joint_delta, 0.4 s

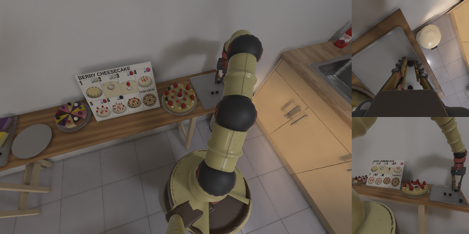R joints 44 43 24 61 0 52 -5, 558 -512 32, 0 0 -100, -64 -77 0, 21. Torso joints 250. Base. Camera 36 152 865, 43 -24 -87, -49 -87 0

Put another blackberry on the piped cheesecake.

R501484493504500521524495 B500500500
